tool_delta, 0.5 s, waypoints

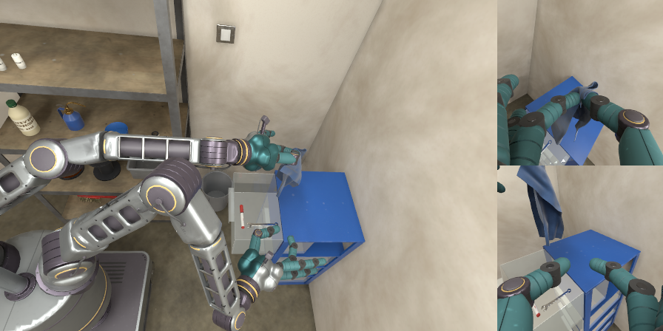R 256 986 388, 57 21 80, 81 1 -58, 36, tips 0 -34 232, 37 164 207, 0 30 234, -37 164 207. L 258 782 635, 80 43 41, 58 -42 -70, 0, tips 0 17 234, 37 -124 232, 0 -11 236, -37 -124 233. Camera 2049, 10 81 58, 99 -13 0

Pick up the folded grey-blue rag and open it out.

R507491502500504498501t500501500i500499500m500499500r500500500 L499500499t500487495i500500500m500515494r500501500
